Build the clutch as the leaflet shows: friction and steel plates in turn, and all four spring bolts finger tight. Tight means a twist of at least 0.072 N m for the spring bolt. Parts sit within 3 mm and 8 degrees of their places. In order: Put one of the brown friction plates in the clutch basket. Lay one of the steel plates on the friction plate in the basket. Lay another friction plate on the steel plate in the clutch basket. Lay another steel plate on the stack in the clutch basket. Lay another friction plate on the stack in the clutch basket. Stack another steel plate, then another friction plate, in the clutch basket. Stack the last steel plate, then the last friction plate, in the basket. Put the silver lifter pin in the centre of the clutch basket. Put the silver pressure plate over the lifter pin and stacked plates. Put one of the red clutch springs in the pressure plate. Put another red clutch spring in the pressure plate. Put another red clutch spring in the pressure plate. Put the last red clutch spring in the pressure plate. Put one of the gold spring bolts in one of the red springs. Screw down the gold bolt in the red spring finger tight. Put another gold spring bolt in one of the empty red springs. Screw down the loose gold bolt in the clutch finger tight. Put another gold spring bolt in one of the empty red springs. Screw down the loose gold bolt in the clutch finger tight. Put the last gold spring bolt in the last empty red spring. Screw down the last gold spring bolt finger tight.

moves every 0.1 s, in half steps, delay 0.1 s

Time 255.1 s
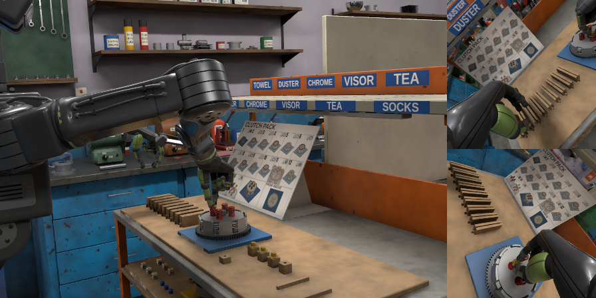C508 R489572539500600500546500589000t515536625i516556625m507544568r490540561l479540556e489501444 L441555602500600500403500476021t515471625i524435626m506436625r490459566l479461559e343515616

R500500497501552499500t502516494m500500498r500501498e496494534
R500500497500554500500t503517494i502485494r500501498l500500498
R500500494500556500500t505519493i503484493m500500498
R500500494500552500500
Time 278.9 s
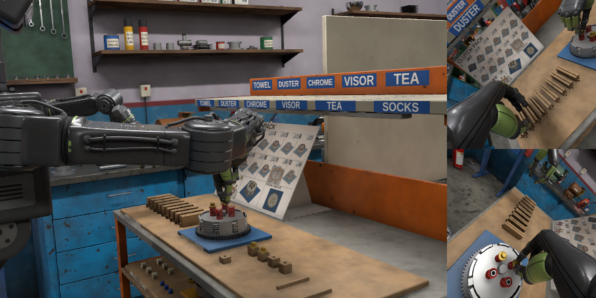C508 R497571544500600499467501594000t514536624i516555625m506544568r491540560l479540554e490523449 L441555602500600500403500476021t515471625i524435626m506436625r490459566l479461559e343515616

R500500497501582499500
R502500496501576501500t504518493m500500497l500501498
R502502496501576501500m500500497r499501498l500501498
R499502496500578500500
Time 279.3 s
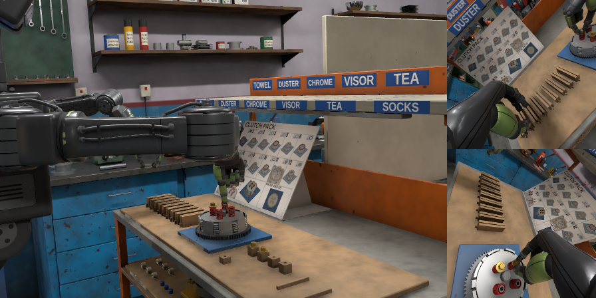C508 R497571544500600500518500598000t515536624i516555625m506544565r491540558l479541552e491518444 L441555602500600500403500476021t515471625i524435626m506436625r490459566l479461559e343515616

R499500496500580500500m500501498r500501499l500501499
R499502496500588500500
R499502496499598501500t503518494r500502499
R499500496499602501500
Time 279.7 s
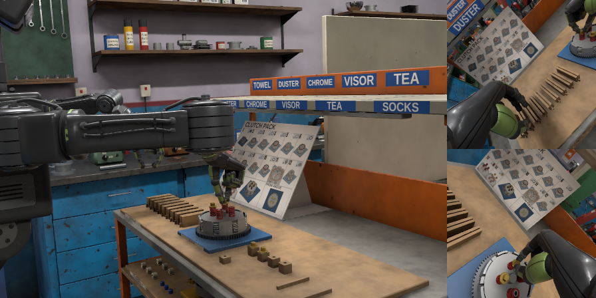C508 R497571543500600501573499568000t515536624i516555626m506545563r490541556l478542551e490516448 L441555602500600500403500476021t515471625i524435626m506436625r490459566l479461559e343515616

R499502496497602500500
R499502496497602500500e477504594
R497502494499604501500
R496502496499602501500e465494591
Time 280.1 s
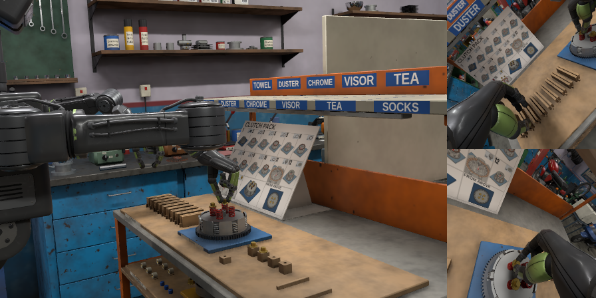C508 R497571543500600501600500497000t514535625i516555625m506545563r490543556l478542551e487517465 L441555602500600500403500476021t515471625i524435626m506436625r490459566l479461559e343514616

R496502496497602503500e457466591 Le501494499
R497502497497602500500e453472584
R494500497499602501500
R494502497499600501500e449508574 Le501500499
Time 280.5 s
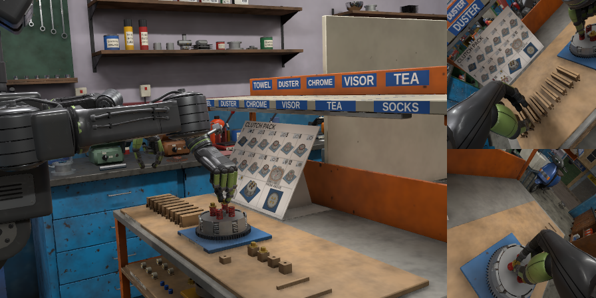C508 R497571543501600501563500422000t514536625i516555625m506545563r490543556l478542551e477514487 L441555602500600500403500476021t515471625i524435626m506436625r490459566l479461559e343513616

R496504496497596503500t505519493
R496502498500564503500
R496500498501524501500
hold
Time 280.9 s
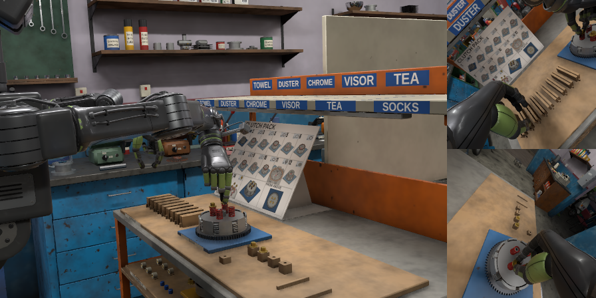C508 R497571543500600500519500402000t515536624i516555625m506545563r490543556l478542551e469513497 L441555602500600500403500476021t515471625i524435626m506436625r490459566l479461559e343514616

hold
R497500497501494501500t504516495i503486495
R497498497501482501500t502507498i501494498
R499498496499448501500t500499500i499500500e525492468
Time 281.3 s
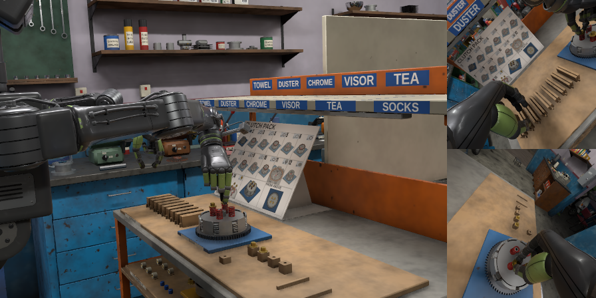C508 R497571543500600500523500403000t515536625i517555626m506545563r490543556l478542551e469513496 L441555602500600500403500476021t515471625i524435626m506436625r490459566l479461559e343514616

R500498497500414500500t499497500i499502500
R501498499501398501500t499495500i499504500
R500498497500394500500t499494500i499507499m500499504r500500503l501498502
R499498496500394500500t499496500r500499503l500499503
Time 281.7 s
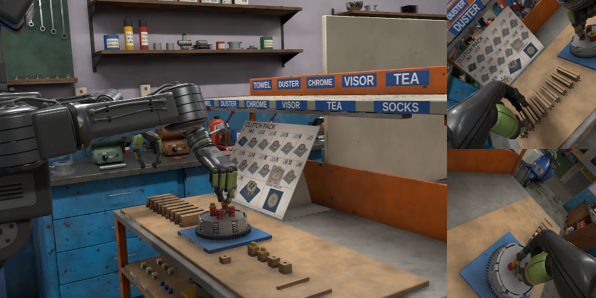C508 R497571543500600500577500436005t515531625i516559626m506545563r490543556l478542551e477509486 L441555602500600500403500476021t515471625i524435626m506436625r490459566l479461559e343514616

R497496497500394500500t500500499i500503500m500498505r500498507l500498506
R499496499500394500500m500500506r500499504l500499504
R499498499500394500500t500501500e527486413
R499498499501394501500m500501504r500500502l500500502
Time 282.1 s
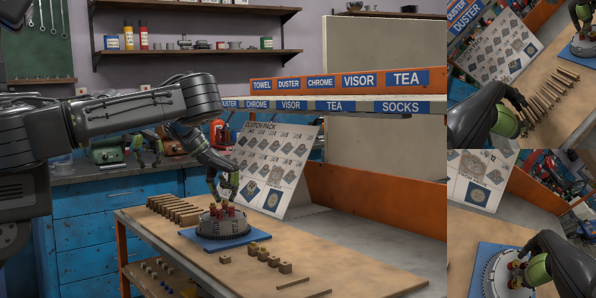C508 R497571543500600500599500513008t515530624i516563626m506543570r490541562l478540557e485505468 L441555602500600500403500476021t515471625i524435626m506436625r490459566l479461559e343514616

R499496499501396501500
R500498497501406501500m500500502r500500502e512506431
R501498499501416501500m500500502r500500502l501500501
R500498500501422501500
